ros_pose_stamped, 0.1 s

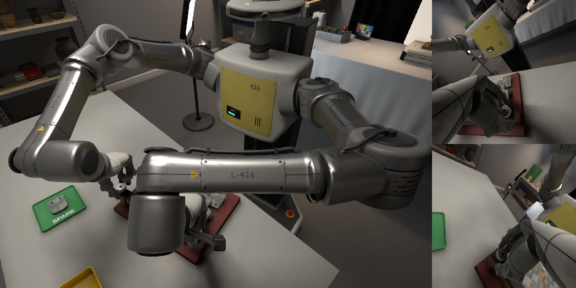R 605 -79 84, 0 -1 -100, -86 -51 1, 32, tips 15 27 134, 26 75 136, 7 74 135, -11 43 71. L 579 173 85, 0 -1 -100, 86 51 0, 32, tips 15 -27 134, 25 -75 135, 7 -75 135, -11 -44 71. Base. Camera 772 408 589, -58 -50 -64, -63 78 -4
right_pose: {position: {x: 0.6054, y: -0.0792, z: 0.0843}, orientation: {x: 0.869, y: -0.495, z: 0.001, w: 0.004}}
right_gripper: {position: 0.0316}
right_thumb: {thumb_x: 0.0147, thumb_y: 0.0268, thumb_z: 0.1340}
right_index: {index_x: 0.0258, index_y: 0.0749, index_z: 0.1357}
right_middle: {middle_x: 0.0066, middle_y: 0.0743, middle_z: 0.1348}
right_ring: {ring_x: -0.0108, ring_y: 0.0433, ring_z: 0.0714}
left_pose: {position: {x: 0.5788, y: 0.1726, z: 0.0845}, orientation: {x: 0.494, y: 0.869, z: -0.003, w: 0.002}}
left_gripper: {position: 0.0322}
left_thumb: {thumb_x: 0.0146, thumb_y: -0.0267, thumb_z: 0.1344}
left_index: {index_x: 0.0252, index_y: -0.0752, index_z: 0.1354}
left_middle: {middle_x: 0.0070, middle_y: -0.0750, middle_z: 0.1354}
left_ring: {ring_x: -0.0107, ring_y: -0.0436, ring_z: 0.0711}
base: {forward: 0.0000, left: 0.0000, turn_left: 0.000}

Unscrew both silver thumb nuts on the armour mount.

right_pose: {position: {x: 0.6054, y: -0.0809, z: 0.0830}, orientation: {x: 0.745, y: -0.668, z: 0.001, w: 0.004}}
right_gripper: {position: 0.0317}
right_thumb: {thumb_x: 0.0149, thumb_y: 0.0266, thumb_z: 0.1341}
right_index: {index_x: 0.0258, index_y: 0.0743, index_z: 0.1357}
right_middle: {middle_x: 0.0066, middle_y: 0.0744, middle_z: 0.1347}
right_ring: {ring_x: -0.0109, ring_y: 0.0432, ring_z: 0.0714}
left_pose: {position: {x: 0.5785, y: 0.1715, z: 0.0831}, orientation: {x: 0.667, y: 0.745, z: 0.001, w: -0.007}}
left_thumb: {thumb_x: 0.0143, thumb_y: -0.0268, thumb_z: 0.1344}
left_middle: {middle_x: 0.0070, middle_y: -0.0744, middle_z: 0.1354}
left_ring: {ring_x: -0.0107, ring_y: -0.0439, ring_z: 0.0703}
base: {forward: 0.0000, left: 0.0001, turn_left: 0.000}
